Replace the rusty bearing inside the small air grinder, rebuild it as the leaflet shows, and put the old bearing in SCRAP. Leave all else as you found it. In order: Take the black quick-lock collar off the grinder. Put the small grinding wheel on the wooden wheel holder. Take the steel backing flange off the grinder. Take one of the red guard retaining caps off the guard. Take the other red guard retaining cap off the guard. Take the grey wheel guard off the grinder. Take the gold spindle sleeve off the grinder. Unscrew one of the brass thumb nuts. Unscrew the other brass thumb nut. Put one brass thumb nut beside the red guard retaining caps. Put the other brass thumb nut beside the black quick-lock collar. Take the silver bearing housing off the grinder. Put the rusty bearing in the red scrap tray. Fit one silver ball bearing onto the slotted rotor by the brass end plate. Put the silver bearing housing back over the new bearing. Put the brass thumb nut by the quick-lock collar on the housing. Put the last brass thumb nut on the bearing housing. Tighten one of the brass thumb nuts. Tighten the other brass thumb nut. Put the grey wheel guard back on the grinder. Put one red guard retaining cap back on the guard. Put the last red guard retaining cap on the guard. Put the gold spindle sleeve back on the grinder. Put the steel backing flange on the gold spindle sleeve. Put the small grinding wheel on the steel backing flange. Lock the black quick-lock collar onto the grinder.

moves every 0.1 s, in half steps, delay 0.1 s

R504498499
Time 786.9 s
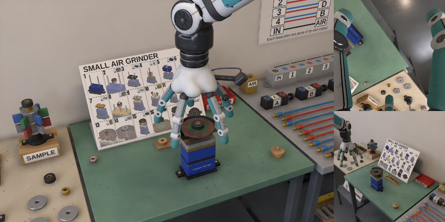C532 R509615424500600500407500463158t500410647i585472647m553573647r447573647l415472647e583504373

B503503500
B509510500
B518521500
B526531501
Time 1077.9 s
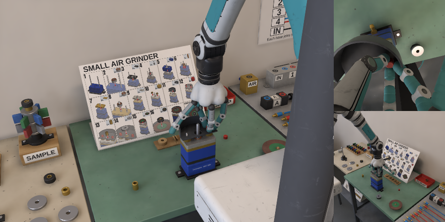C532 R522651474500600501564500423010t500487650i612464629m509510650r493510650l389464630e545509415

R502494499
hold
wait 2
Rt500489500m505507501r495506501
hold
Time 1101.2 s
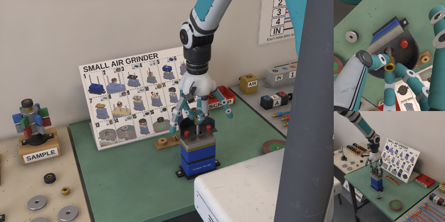C532 R513643471500600500464500593011t500487646i589471645m508512646r492511646l411471645e544505409

hold
hold
hold
hold
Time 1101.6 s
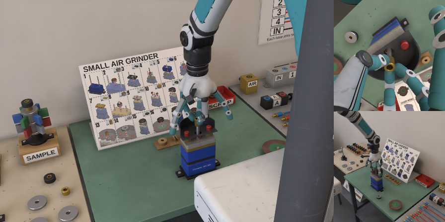C532 R513643471500600500464500593012t500486646i589471645m509512646r492512646l411471645e544506409

R502508499
R502518499
R502524499m493492494r506491494
R502522499
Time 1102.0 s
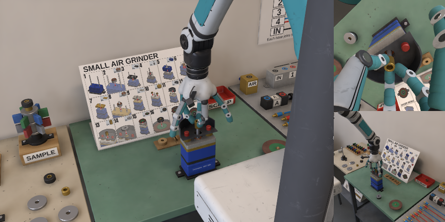C532 R513647471500600500464500593013t500486646i589471645m509512646r492512646l411471645e543507411

R503520497
R503518497
R504516499
R502512499
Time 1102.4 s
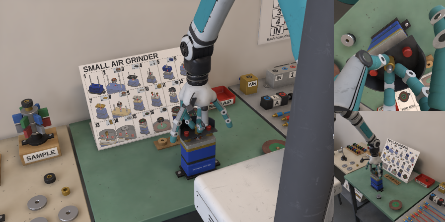C532 R514651471500600500464500593013t500486646i589471645m508512646r491512646l411471645e541509413

R502506499
hold
hold
Rt500509495m495493496r505493496
Rt500503499m498498499r502498499
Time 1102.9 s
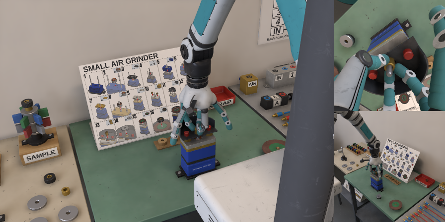C532 R513652471500600500464500593013t500486646i589471645m508512646r491512646l411471645e541510414

Rt500499500m500501500r500501500
hold
Rt500499499m501500499r500500499
Rm501501499r500500499
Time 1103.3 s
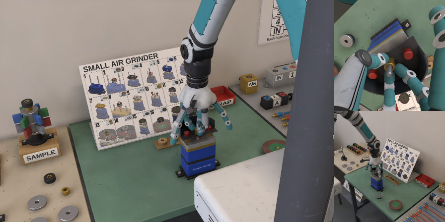C532 R513652471500600500464500593016t500484646i589471645m509514646r490513647l411471645e541509414

Rt500497500m502502500r498502500
Rt500494500i508497496m503504500r497505500l492498496
Ri513496492m503503501r497505500l487496492
Ri513496492r498503500l484495489
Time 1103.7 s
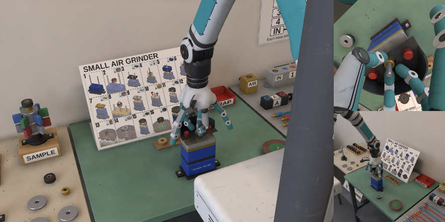C532 R513652471500600500464500593025t500479646i595469642m511517646r488517646l405469642e541510414

R504496499i513496491l485495489
R504490499i509497493m501501500l489496491
R502480499i507498495l493498494
R502464499i505498496l496499496
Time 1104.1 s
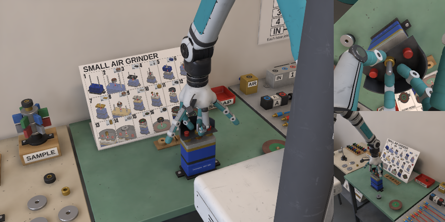C532 R513650471500600500464500593028t500478646i607465633m513518646r487518646l390464631e542509413

R504450499
R504448499i504499497
R503458497499502498500i503499498
R502476499
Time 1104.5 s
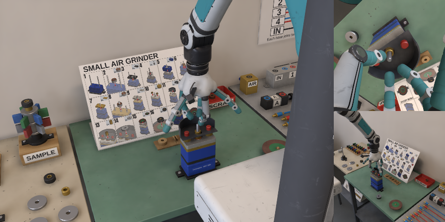C532 R514640471500600500465500594028t500478646i613463629m513518646r487518646l388464629e544504407

R500492500500500500500
R502498499
R504498499
hold
hold
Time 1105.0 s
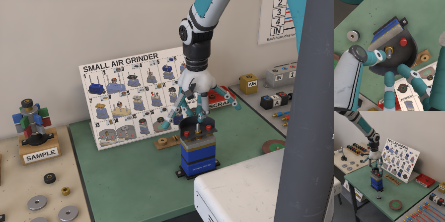C532 R513640471500600500465500594028t500478646i612463630m513518646r487518646l388464629e545504407

R520488496t500495500m503504500r497504500
R542476492t500492500m505506500r495506500
R568468486t500489500m506509500r493509500
R586470483
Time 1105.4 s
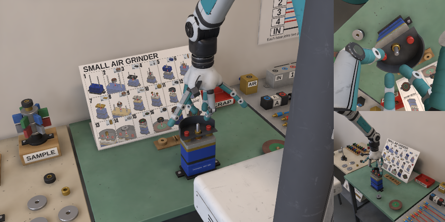C532 R521636470500600500465500594041t500471646i612463630m517523646r483523646l388464629e549501403

R594488482
R588510484m502502500
R574544485
R556572490
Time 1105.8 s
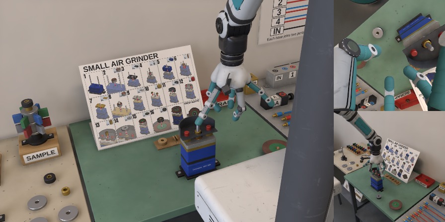C532 R539638466500600500465500594051t500466646i612463630m520527646r480527646l388464629e556499401

R540592493
R526598494
R517602495
R511602496
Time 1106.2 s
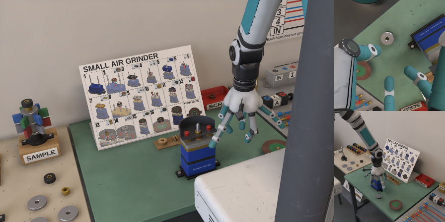C532 R545659465500600499465501594052t500466646i612463630m520527646r480527646l388464629e555508416

R507596497
R504586499
R503566497
R501544497
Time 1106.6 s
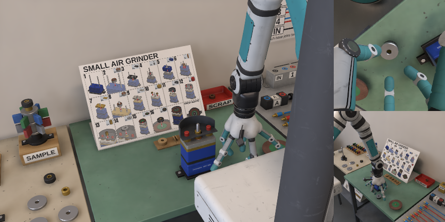C532 R546678465500600499465501594052t500466646i612463630m520527646r480527646l388464629e553520430

R501520497
R502506499
hold
hold
R501512497501500502500
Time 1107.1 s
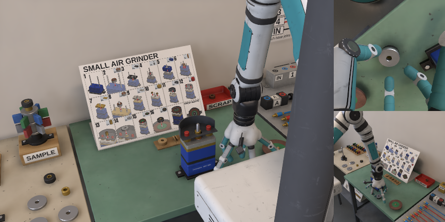C532 R546681465500600500465500594052t500466646i612463630m520527646r480527646l388464629e552522432

R502524495
R503528497
R502520499502498499500
R501510497
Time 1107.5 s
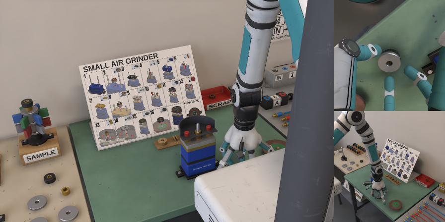C532 R546686465500600500465500594052t500466646i612463630m520527646r480527646l388464629e552526435

R501502497
hold
hold
Rm499499500r501499500l499500500
Rt500504500m497497500r503497500
